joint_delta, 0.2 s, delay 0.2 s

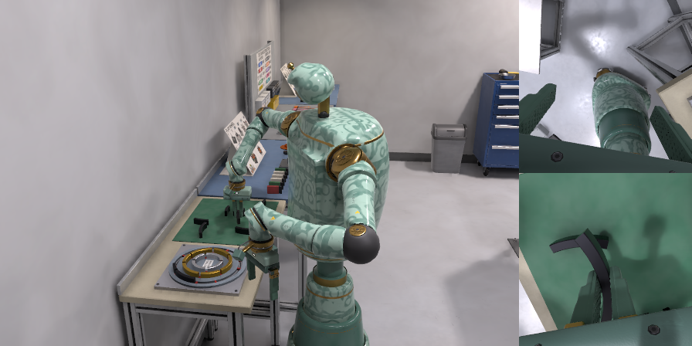R joints 59 87 -96 129 80 -72 4, 255 -383 928, 0 0 -100, 91 -41 0, 12. L joints 56 69 -65 129 108 -109 108, 337 296 1024, 0 0 -100, 27 -96 0, 110. Torso joints 436. Base. Camera 634 1437 1804, -24 -91 -35, -96 26 -3

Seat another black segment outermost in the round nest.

R575360445517506409395488 L499500500500499501499500 B500500500
